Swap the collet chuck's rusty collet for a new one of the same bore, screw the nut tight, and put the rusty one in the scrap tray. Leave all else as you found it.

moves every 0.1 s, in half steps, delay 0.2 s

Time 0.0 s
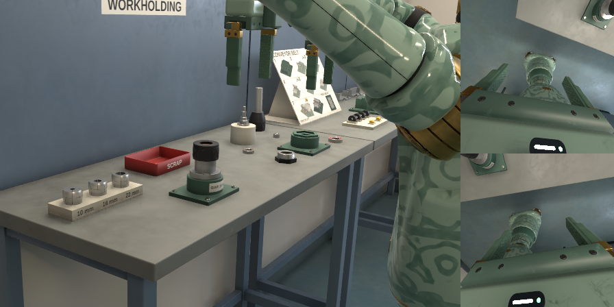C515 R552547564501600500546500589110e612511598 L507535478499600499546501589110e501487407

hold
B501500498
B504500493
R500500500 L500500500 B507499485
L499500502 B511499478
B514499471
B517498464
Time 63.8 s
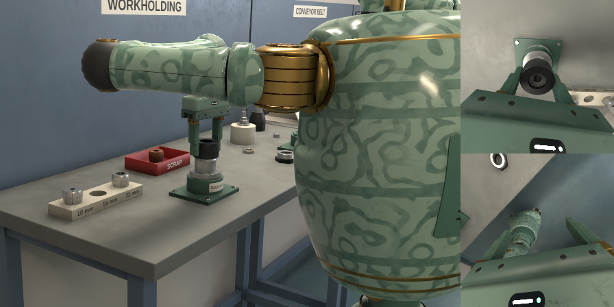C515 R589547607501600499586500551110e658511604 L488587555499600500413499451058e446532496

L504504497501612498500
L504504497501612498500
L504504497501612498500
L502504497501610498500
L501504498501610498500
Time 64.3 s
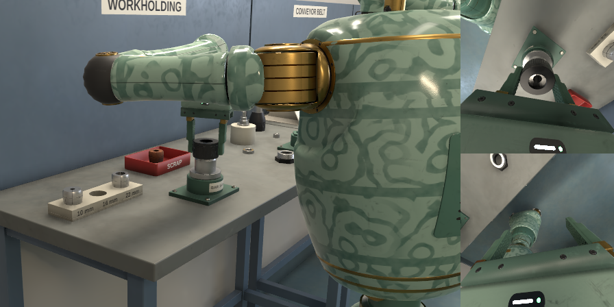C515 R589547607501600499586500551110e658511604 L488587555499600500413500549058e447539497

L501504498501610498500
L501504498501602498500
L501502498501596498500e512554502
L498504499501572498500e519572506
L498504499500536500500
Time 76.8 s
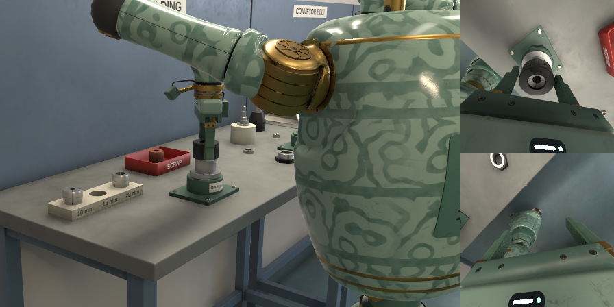C515 R589547607501600499586500551110e658511604 L488588555500600500472500596070e451507498

L500496500
hold
hold
L500500500500518500460
L501500498500538500460
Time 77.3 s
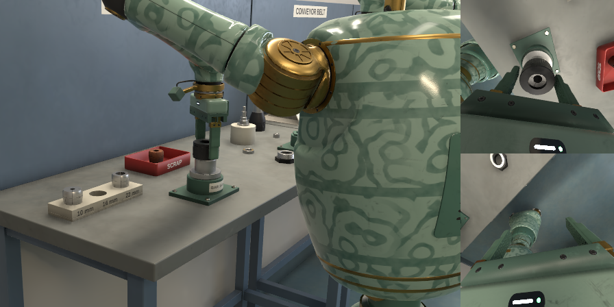C515 R589547607501600499586500551110e658511604 L488587555500600500460500592070e454500500

L501500498500568500460
L499500502502596501490
L499500502502608501490
L499500502502610501490
L498500503502612501500
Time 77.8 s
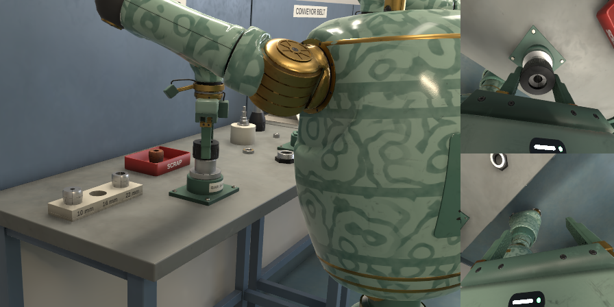C515 R589547607501600499586500551110e658511604 L489588554500600499525501597058e451506498

L498500503503612499500
L500500504503612499500
L500500504503612499500
L502500505503610499500
L502500505503610499500
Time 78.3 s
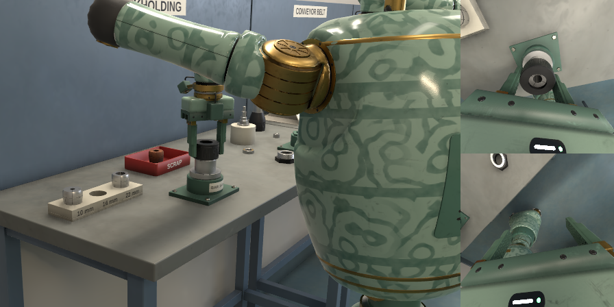C515 R589547607501600499586500551110e658511604 L488588554499600499595501530058e448514497

L503500506503612499500
L503500506501612498500
L505500507501612498500
L506498506501610498500
L506498506501612498500
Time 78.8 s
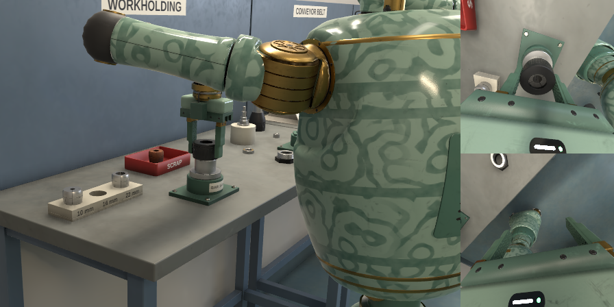C515 R588547606501600499586500551110e658511604 L488588554499600500576500435059e447521496

L507498504501612498500
L508498502501610498500
L508498502501610498500
L508498502501610498500
L509498500501612498500
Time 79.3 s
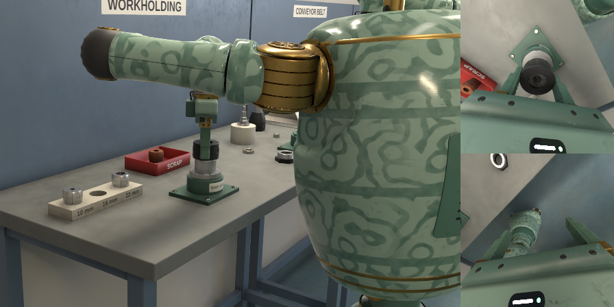C515 R588547607501600499586500551110e658511604 L487588555499600500485500401059e446528496

L509498500501612498500
L508498498501612498500
L508498498501610498500
L506498497501612498500
L505498496501612498500
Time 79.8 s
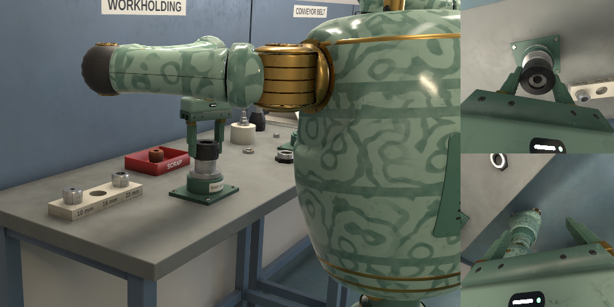C515 R589547607501600499586500551110e658511604 L488588555499600500408499460059e446535496

L505498496501612498500
L503498495501610498500
L502498497501610498500
L502498497501612498500
L500498496501610498500
